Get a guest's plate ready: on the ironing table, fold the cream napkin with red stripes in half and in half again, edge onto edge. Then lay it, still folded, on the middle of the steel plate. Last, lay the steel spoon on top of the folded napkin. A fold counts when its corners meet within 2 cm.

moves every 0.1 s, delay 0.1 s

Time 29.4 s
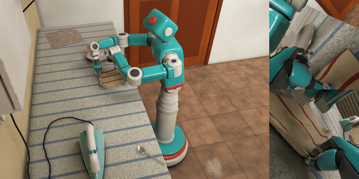C541 R447747567500600500535500406000t509521583i513530582m503531583r492528580l482558572e484713610 L468736575500600500536500407046t510507579i510431580m504472550r493473545l486475543e502714516

R501494504500502500500 L504499491500496501500t501496498i500507496l500499498e502498491
R498482512500507500500 L510496473500489501500t500488493i500512493e509497472
R496476520500512500500 L515494457500483500500i500511493l500500499e516498460
R495479527500515500500 L517493452501480500500t500490495i500509496e522499457
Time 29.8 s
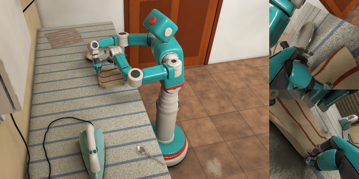C541 R446743570500600500529500404000t509521583i513530582m503531583r492528580l482558572e484711614 L470735568500600500545500411034t510500576i510440576m504471549r493473544l486474540e506713506

R494487533500516500500 L517495452500480500500t500490498i500509499
R493494536500516500500 L516496452500480500500t500493499i500505499
R493498537500516500500 L516496452500480500500t500495499i500505499
R494500537500515500500e507498518 L516496452500480500500i500503500
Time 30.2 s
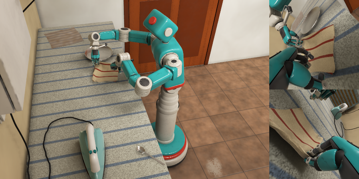C541 R443738584500600500507500400000t509521583i513530582m503531583r492528580l482558572e487710624 L476734548499600500568501427019t510489572i510449573m504471549r493473544l486474539e518712490

R496500538501515500500 L516497453499480500500
R497499538501514500500 L516498453500480499500
R497500538500513500500 L516498453500481499500t500498500i500502499
R497500537500513500500 L516498453500481500500t501494499i501506498m500500499r500500498l500500499
